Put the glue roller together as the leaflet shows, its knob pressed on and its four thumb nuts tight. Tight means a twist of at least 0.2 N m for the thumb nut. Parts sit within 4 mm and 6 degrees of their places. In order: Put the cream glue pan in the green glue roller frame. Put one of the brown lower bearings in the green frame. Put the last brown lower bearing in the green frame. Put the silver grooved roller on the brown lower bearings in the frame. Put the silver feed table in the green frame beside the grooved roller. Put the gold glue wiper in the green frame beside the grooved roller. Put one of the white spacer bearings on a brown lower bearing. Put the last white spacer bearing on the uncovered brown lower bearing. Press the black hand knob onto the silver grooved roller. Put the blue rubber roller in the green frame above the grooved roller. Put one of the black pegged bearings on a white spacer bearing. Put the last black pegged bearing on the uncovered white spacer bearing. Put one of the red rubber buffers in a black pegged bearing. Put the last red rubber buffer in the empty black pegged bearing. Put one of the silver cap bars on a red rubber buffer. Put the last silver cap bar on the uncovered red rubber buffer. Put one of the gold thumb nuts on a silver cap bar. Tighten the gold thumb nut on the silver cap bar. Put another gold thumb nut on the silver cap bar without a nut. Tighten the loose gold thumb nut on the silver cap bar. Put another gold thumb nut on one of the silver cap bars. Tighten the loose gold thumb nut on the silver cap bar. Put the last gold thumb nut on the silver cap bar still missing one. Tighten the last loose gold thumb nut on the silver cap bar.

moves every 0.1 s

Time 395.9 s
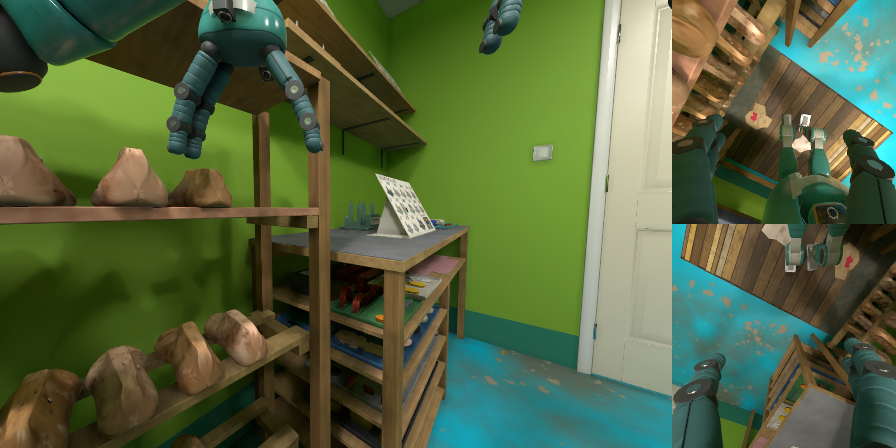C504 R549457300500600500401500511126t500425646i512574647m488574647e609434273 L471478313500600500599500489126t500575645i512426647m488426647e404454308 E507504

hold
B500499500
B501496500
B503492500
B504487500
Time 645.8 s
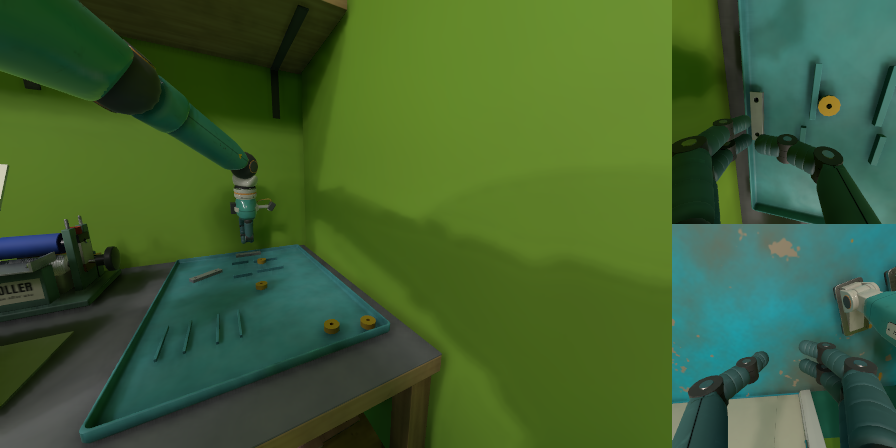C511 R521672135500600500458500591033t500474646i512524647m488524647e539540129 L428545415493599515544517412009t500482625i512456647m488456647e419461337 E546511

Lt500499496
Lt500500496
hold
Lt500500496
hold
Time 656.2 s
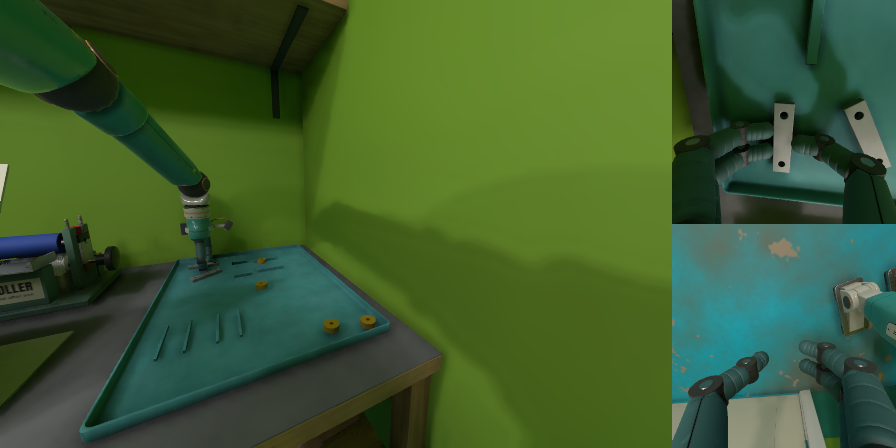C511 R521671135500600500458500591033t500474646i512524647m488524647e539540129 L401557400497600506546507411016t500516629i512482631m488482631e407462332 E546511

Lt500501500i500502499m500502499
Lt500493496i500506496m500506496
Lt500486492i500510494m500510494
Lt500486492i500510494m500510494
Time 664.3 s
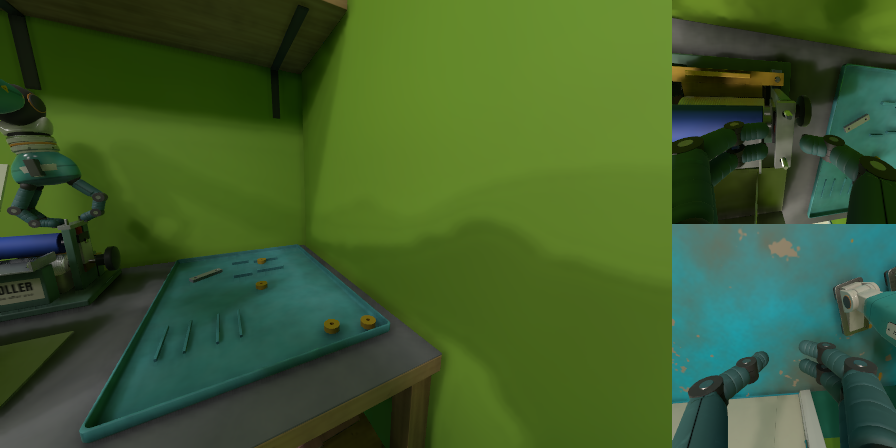C511 R521671135500600500458500591033t500474646i512524647m488524647e539540129 L354519368516598508586482548030t500524629i512478630m488477630e373456294 E546511

L504480503499497500500
L511478504498494500500
L521482507497485500500e501492501
L532491510494472499500e503492503
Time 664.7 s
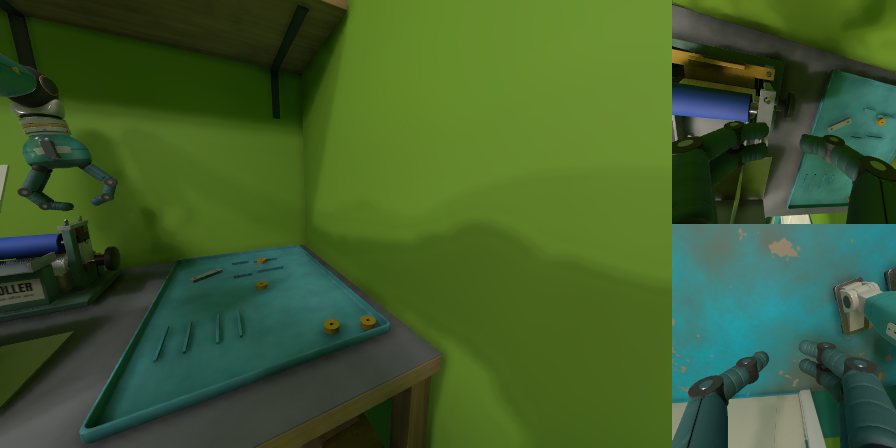C511 R522672135500600500458500591033t500474646i512524647m488524647e539541129 L360511370514599507576484563030t500524629i512478630m488477630e374453294 E546511

L541499513492462499500e506491507
L549503514492458500500e507491510
L552507513492457500500e508493511
L550515510493456500500
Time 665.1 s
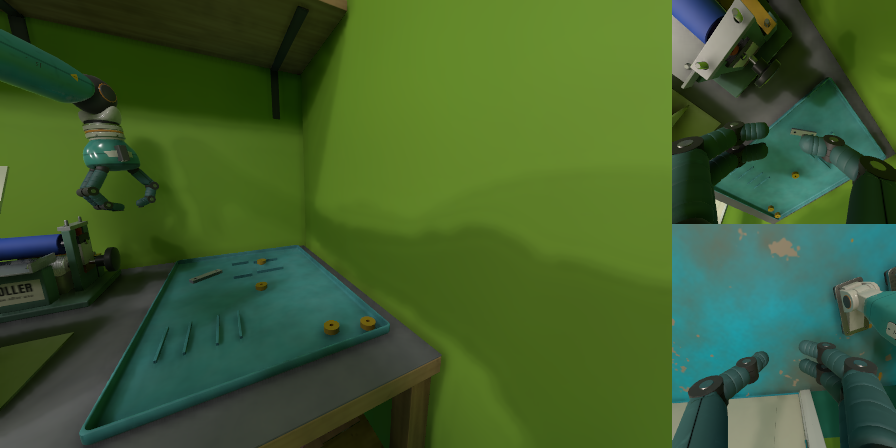C511 R521672135500600500458500591033t500474646i512524647m488524647e538541130 L381514376511599504524494597030t500524629i512478630m488477630e377449299 E546511

L544523508493456500500
L537527507493456500500
L534532508493456501500
L534537508494456502500
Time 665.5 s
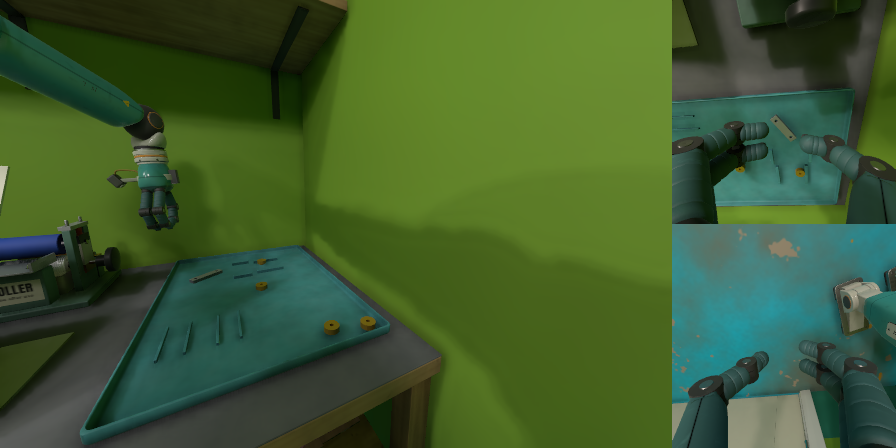C511 R521672135500600500458500591033t500474646i512524647m488524647e538541130 L396524379509600500467503594030t500524629i512478630m488477630e383447307 E546511

L533539508495458502500
L530537508495461502500
L525531507496466502500
L518523504498475502500
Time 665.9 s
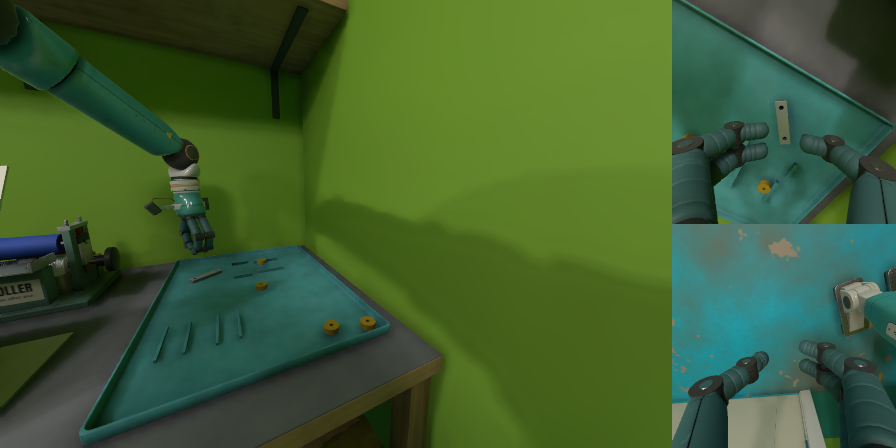C511 R521672134500600500458500591033t500474646i512524647m488524647e538541129 L410541382506600497418507557030t500524629i512478630m488477630e393448318 E546511

L511513502499485501500
L505505501
L501501500500498500500
hold
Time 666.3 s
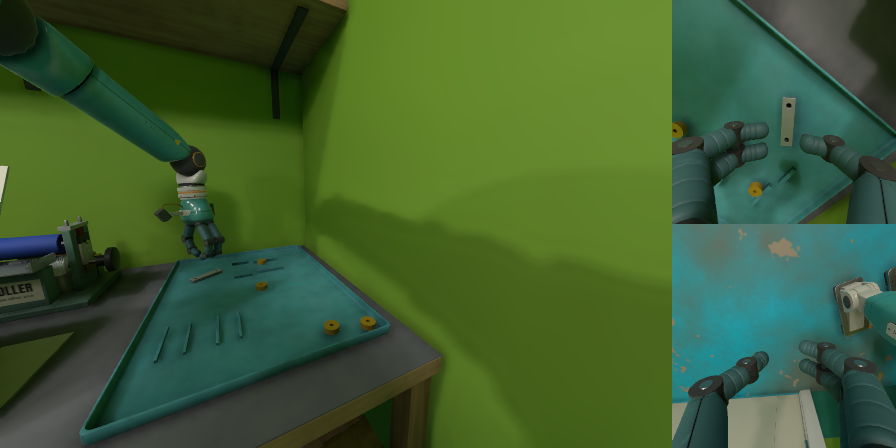C511 R521672135500600500458500591033t500474646i512524647m488524647e538541130 L412544383505600497413506549030t500524629i512478630m488477630e395449321 E546511

hold
L500510503
L500521505500500499500
L500527505
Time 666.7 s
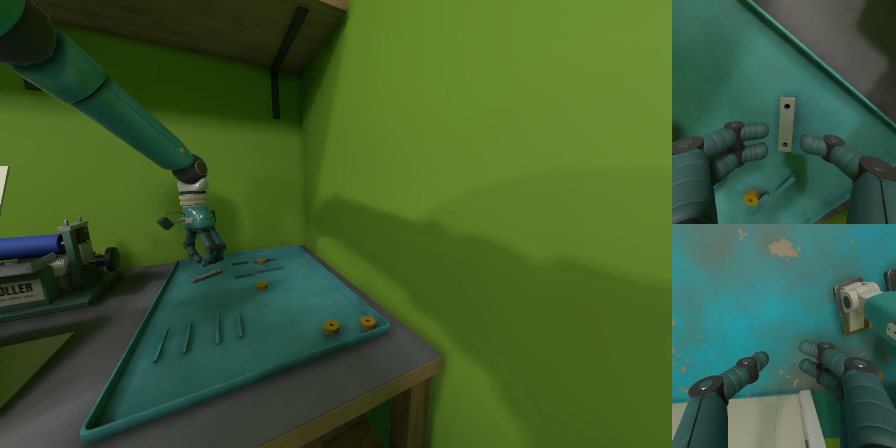C511 R521672134500600500458500591033t500474646i512524647m488524647e538541130 L412550384506600496413507549030t500524629i512478630m488477630e397451323 E546511

L500527504
L501522501
L501514499
L500506499
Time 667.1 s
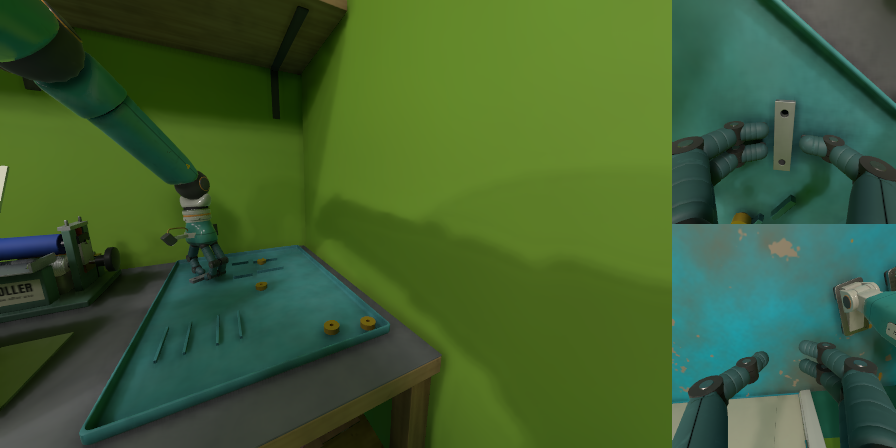C511 R521672135500600500458500591033t500474646i512524647m488524647e538541130 L412558385506600497413507549029t500523628i512478630m488477630e402454327 E546511

Lt500500501
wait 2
Lt500493501i500505500m500508500
Lt500491501m500510500
L501502499t500497501m500505500
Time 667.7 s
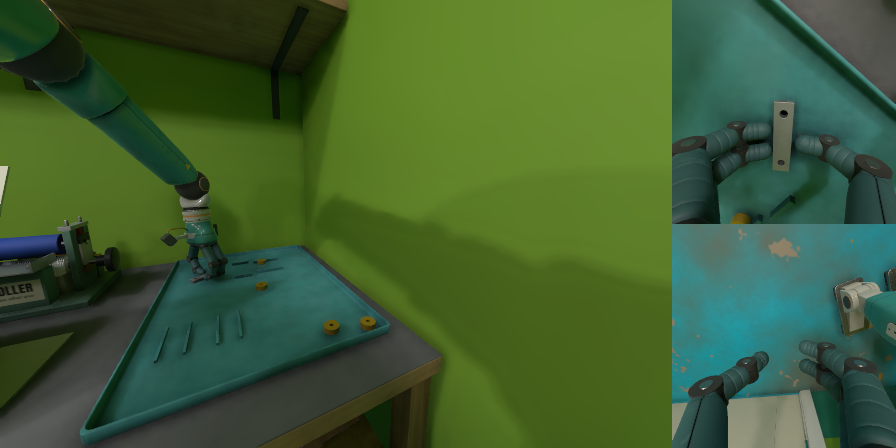C511 R521672135500600500458500591033t500474646i512524647m488524647e538541130 L412558385506600497413507549019t500518628i512481630m488482631e402454327 E546511

Lt500499501i500505500m500505500
Lt500505501i500505500m500499500
Lt500504501i500499500m500501500
Lt500497498i500503498m500505497
Lt500489495i500508495m500511494
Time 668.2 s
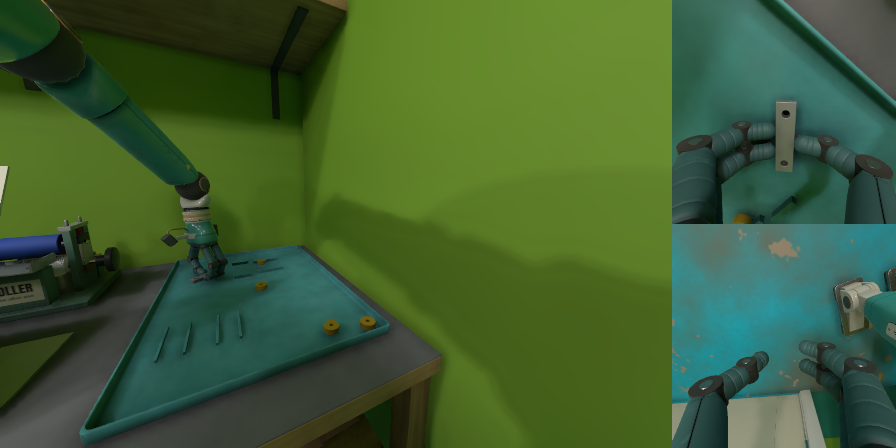C511 R521672135500600500458500591033t500474646i512524647m488524647e538541130 L412558385506600497413507549016t500518627i512484630m488485630e402454327 E546511

Lt500486492i500513493m500513492
Lt500488493i500511494m500511494
Lt500486493i500511495m500512495
Lt500487494i500510496
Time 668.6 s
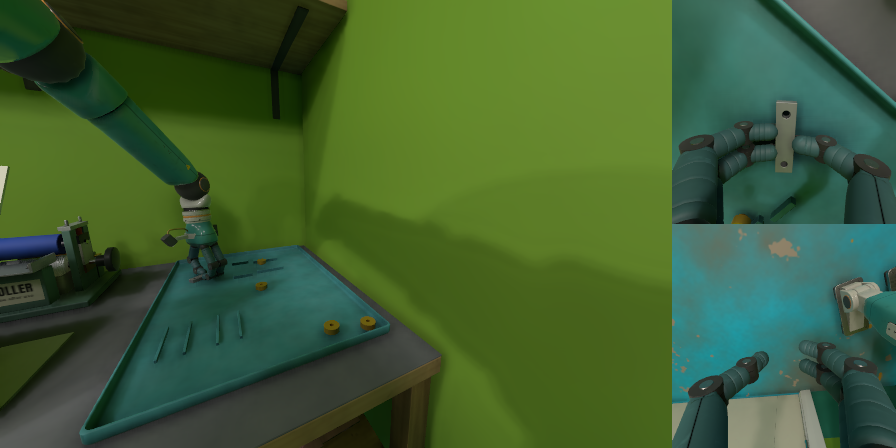C511 R521672135500600500458500591033t500474646i512524647m488524647e538541130 L412558385506600497413507549013t500516627i512486629m488486629e402454327 E546511

Lt500488494m500511495
Lt500489494i500509496m500511495
Lt500490495i500508497m500510496
Lt500491496i500507497m500509497
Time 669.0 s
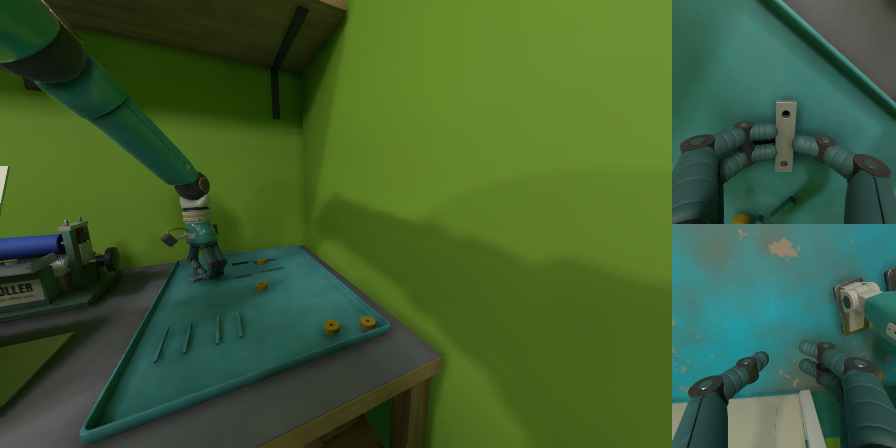C511 R521672135500600500458500591033t500474646i512524647m488524647e538541130 L412558385506600497413507549013t500516628i512486630m488487630e402454327 E546511

L501496499m500508497
L501485500t500492496i500506497
L500475500500499500500m500507497
L498469500t500493496i500505498m500506497
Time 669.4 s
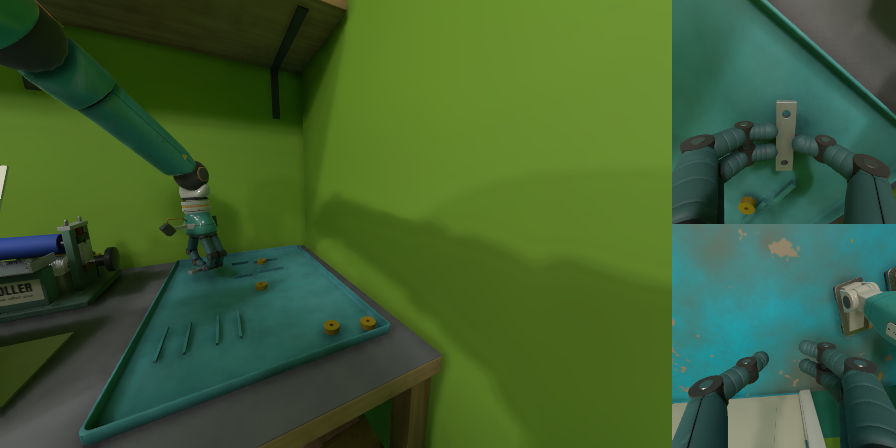C511 R521672135500600500458500591033t500474646i512524647m488524647e538541129 L412550384506600497413507548013t500516628i512486630m488487630e399452325 E546511

L493465499500498500500t500494496
L486462500499498500500i500504498
L475460501499494502500
L463459501498487504500t500494497m500505498
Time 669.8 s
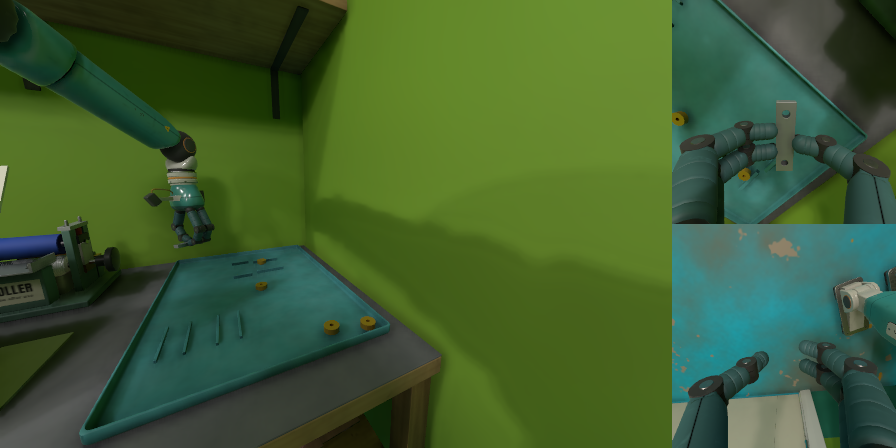C511 R521672134500600500458500591033t500474646i512524647m488524647e538541129 L404534384504600497409505541013t500516628i512486630m488487630e393448318 E546511

L456458499498483504500e487497486
L454459497498484504500e487500486
L454463494499485505500e489498488
L453467492499486505500t500493496i500505498m500507497
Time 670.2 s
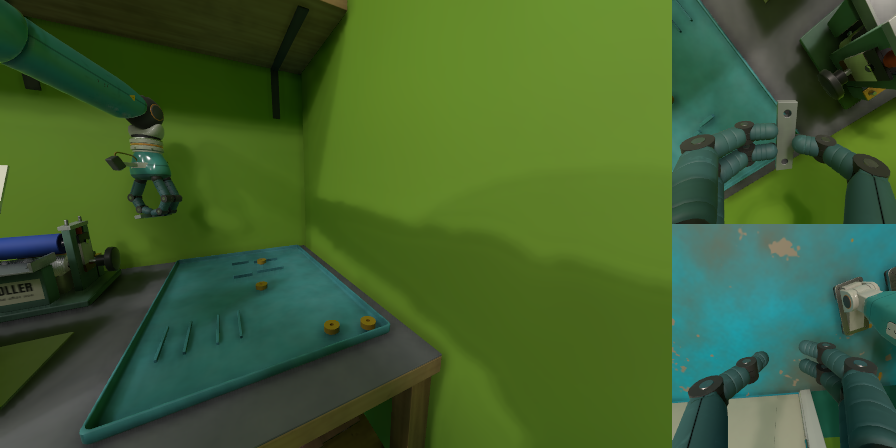C511 R522672135500600500458500591033t500474646i512524647m488524647e539541129 L383516382499600495402500518013t500516628i512486630m488486631e387447312 E546511

L450473488499485505500
L447478483499484505500i500504499
L446484477500483505500t500494497m500506497
L446491473500482506500e488498481
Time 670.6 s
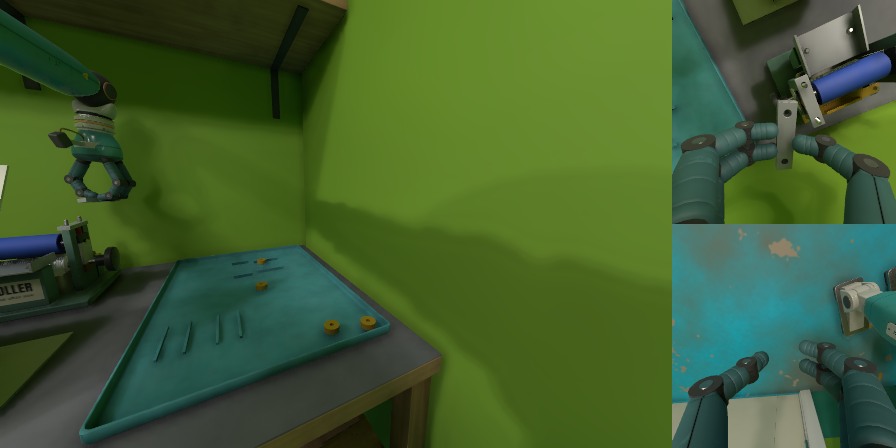C511 R521672135500600500458500591033t500474646i512524647m488524647e538541129 L360508374493600493400493493013t500516629i512487630m488487631e384444306 E546511

L446497470500483506500e487500482
L447501469500485505500i500503499m500505498e489500483
L448501468501485505500t500495497e490500485
L449500469501485505500e493502488
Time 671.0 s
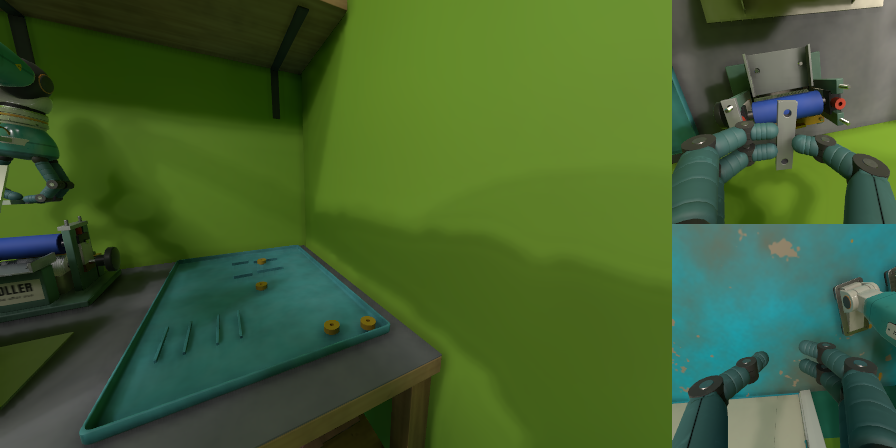C511 R521672134500600500458500591033t500474646i512524647m488524647e538541129 L337508360488599492406486470013t500516629i512486630m488487631e379444299 E546511

L451500471501485505500i500502499e495504492
L455501474501486505500e495507496
L465506480501490504500m500504498e497509499
L479511489e498509501
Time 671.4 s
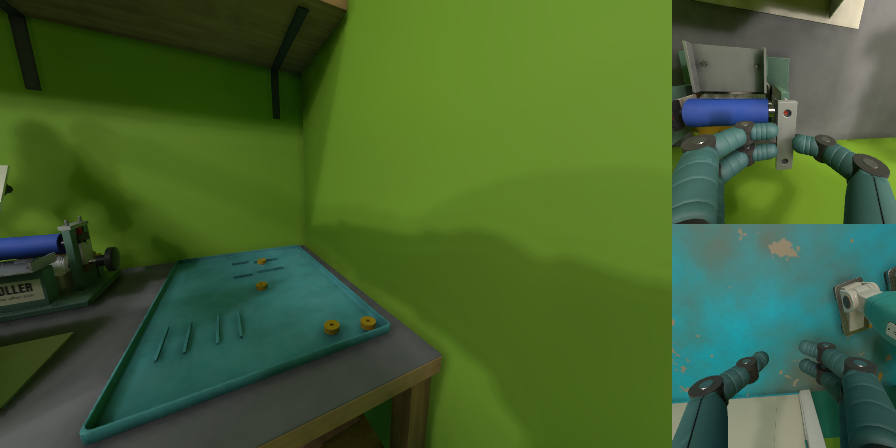C511 R521672134500600500458500591033t500474646i512524647m488524647e538541130 L320509349484598491414481453013t500516629i512486630m488487631e377447297 E546511

L491511495500499501500e499507502
L497505499e500503501
hold
L500499500
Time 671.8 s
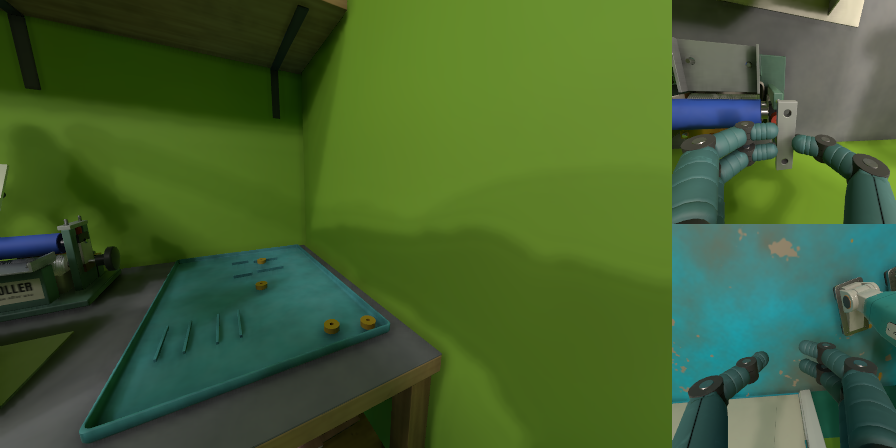C511 R522672135500600500458500591033t500474646i512524647m488524647e539540129 L318511349483598491414481453013t500516629i512486630m488487631e376449297 E546511

hold
L501502500499500500500
L502507501
L503508502499500500500
hold
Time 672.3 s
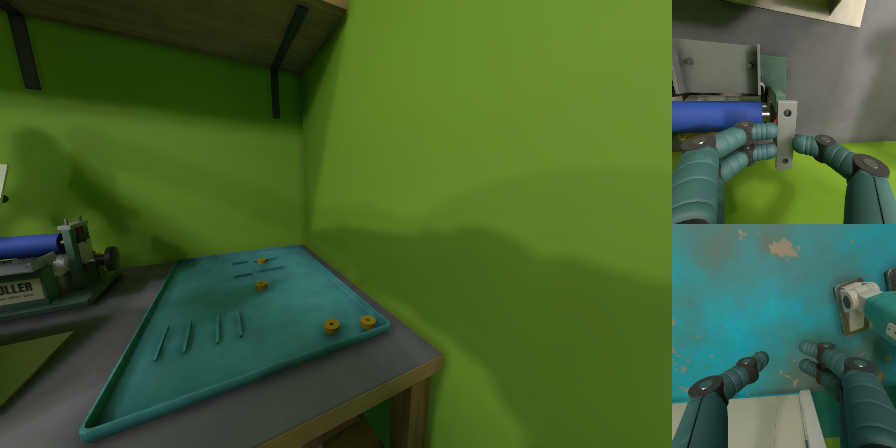C511 R521672134500600500458500591033t500474646i512524647m488524647e539540129 L319514349483598489414480453013t500516629i512486630m488487631e376450298 E546511

hold
hold
hold
L499503499
L499506498499499499500
